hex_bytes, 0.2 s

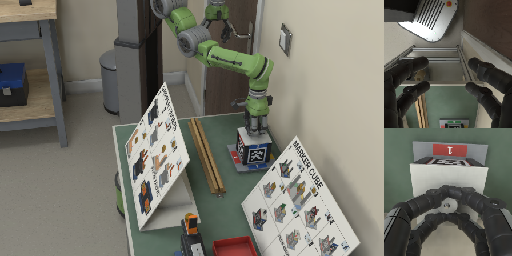R 240 1106 1450, 3 100 -2, -27 3 96, 0, tips 20 -2 144, 18 5 144, -18 2 144, -18 -5 146. L 114 984 1901, 0 100 0, 98 0 18, 49, tips 18 33 146, 18 -33 146, -18 -33 146, -18 33 146. Base. Camera 2025, 1 60 80, 100 -2 0

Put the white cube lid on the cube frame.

8097FA825800800800FFF8008008008008008008008008008008008008008008008008008009BD800800800800800800800800800800800800800800800
